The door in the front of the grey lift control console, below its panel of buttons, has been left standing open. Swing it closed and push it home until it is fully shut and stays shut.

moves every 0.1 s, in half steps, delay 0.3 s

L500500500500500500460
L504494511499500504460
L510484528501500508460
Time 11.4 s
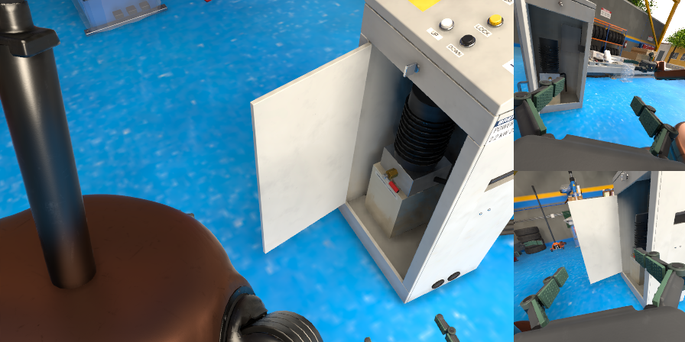C551 R564735332475507597596491526138e516703216 L453737382600507499498508400138e343733308

L517472553500500517460
L521460577501500525460
L525452597501500532460
L525446610502500535460e481484694
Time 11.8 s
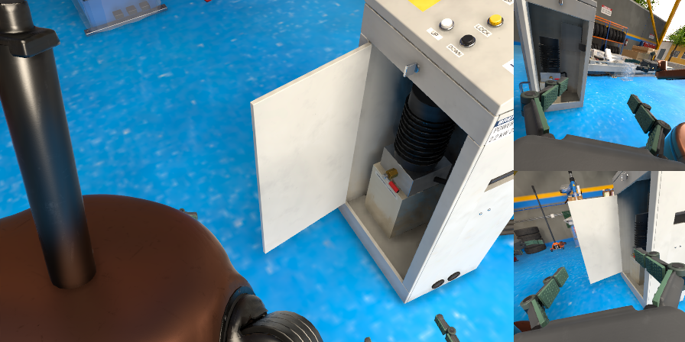C551 R564735332475507597596491526138e516703216 L454735386599511499498507400119e341734314

L524444615502500535460
L523442617503500537460
L521444618501500538460
L521444618501500538460
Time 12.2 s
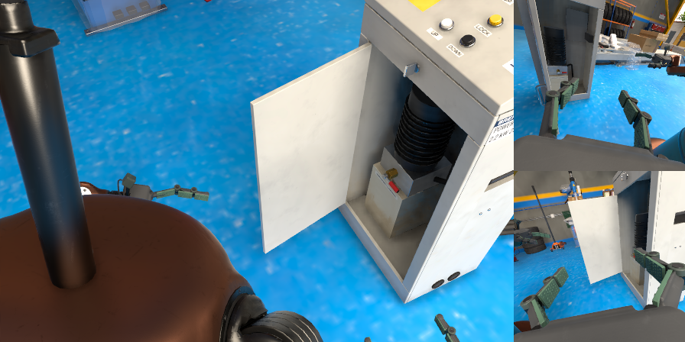C551 R564735332475507597596491526138e516703216 L459726404595530498496507400083e337732345

L523444617501498538460
L525444616503498537460
L529440615503498537460e568406654
L532440612502500535462
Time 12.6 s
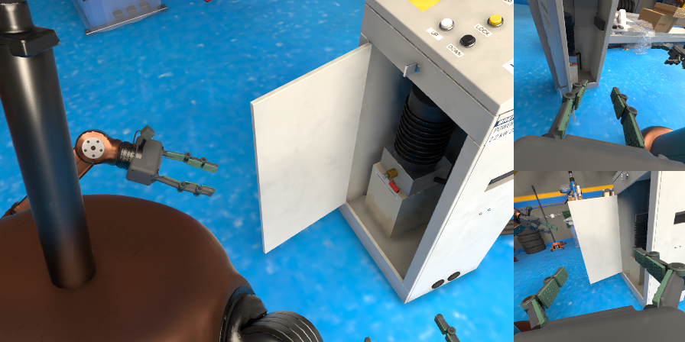C551 R564735332475507597596491526138e516703216 L463717424586550498494507400047e341720379

L541438608500500536500
L548438604501500538500
L562438595503500537500
L574436582503500537500
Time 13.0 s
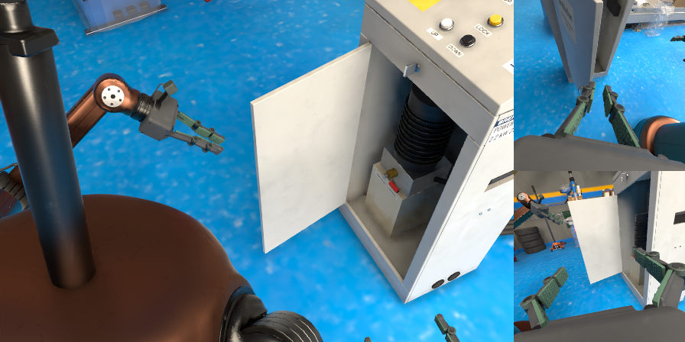C551 R564735332475507597596491526138e516703216 L468707443574568498492506400011e354704405

L584440563502498535500
L590446544503498533500
L582458526504498528500
L567470510504500522500
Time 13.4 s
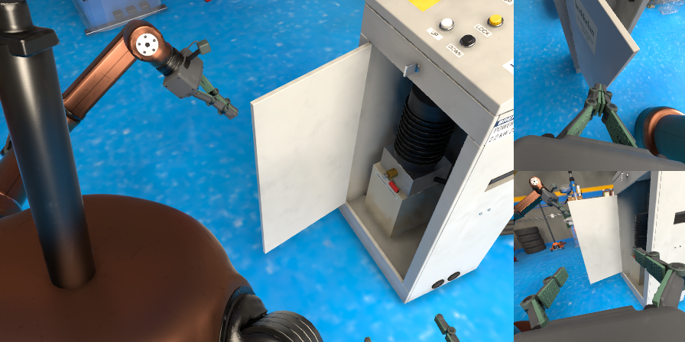C551 R564735332475507597596491526138e516703216 L480697458557582498491504401000e375683422

L544482503503500514500
L523490500
hold
hold
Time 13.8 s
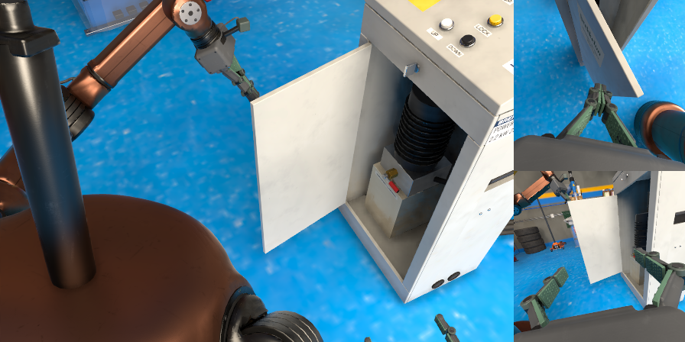C551 R564735332475507597596491526138e516703216 L492691461545590499490503401000e392669427

hold
L509500484e508512497
L518500468
L528500454499500498500
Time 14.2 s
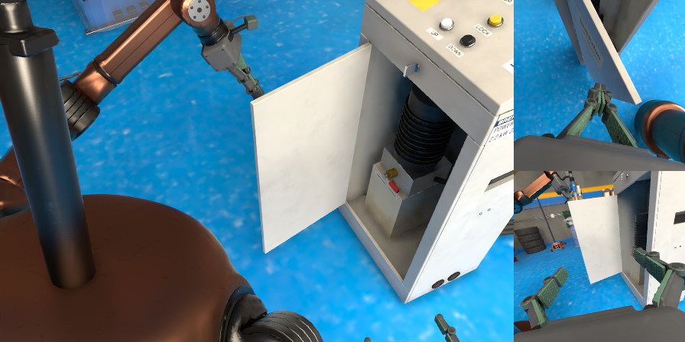C551 R564735332475507597596491526138e516703216 L493690461544590499490504401000e394668427

L532500448501500497500
L538500441502500493500
L548500432503500490500
L563500422504500488500
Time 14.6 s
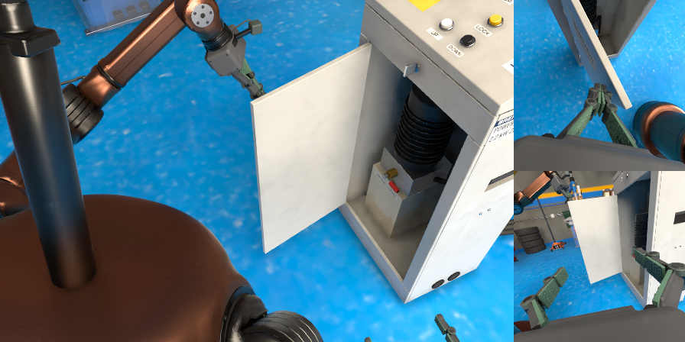C551 R564735332475507597596491526138e516703216 L497690455545590500491504401000e396671426

L576500415504500488500
L588500415505500485500
L597500416505500485500e558522483
L604500424507498485500e567520480
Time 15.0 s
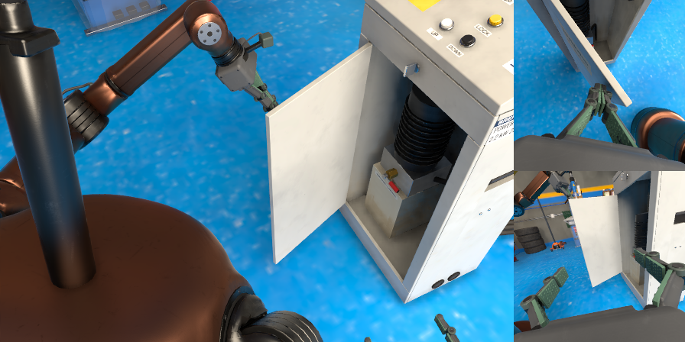C551 R564735332475507597596491526138e516703216 L507691443550587502491507401000e399674425

L610500428507498485500e573516478
L614500438509498484500e576508475
L616500445509500484500e577504472
L620500455509498484500e580498469
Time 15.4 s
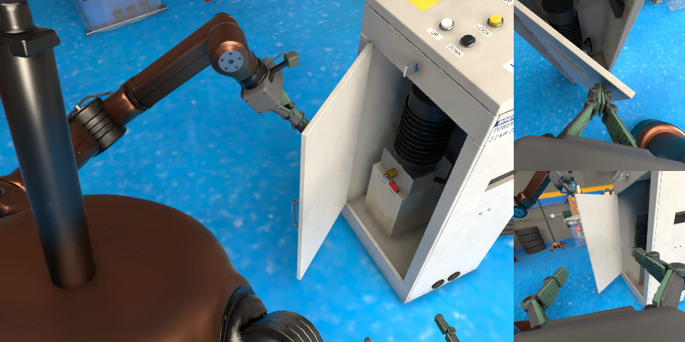C551 R564735332475507597596491526138e516703216 L524691430557582506493512401000e410677422

L623500464510498486500e583494466
L627500474512498485500
L625500482512498485500
L623500492512498485500
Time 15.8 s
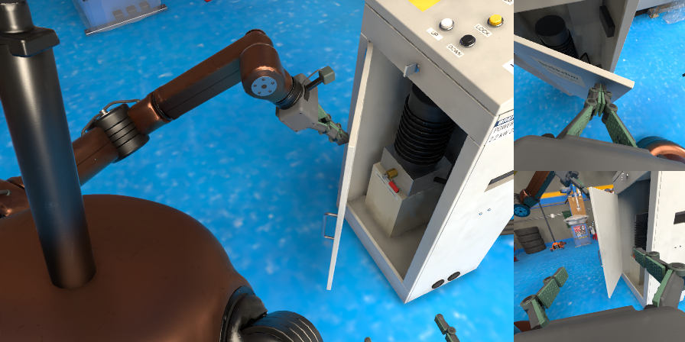C551 R564735332475507597596491526138e516703216 L545691421563577510495517402000e424677417

L617500500512496485500
L607502508512496487500
L597502514510496488500
L585500518511498490500
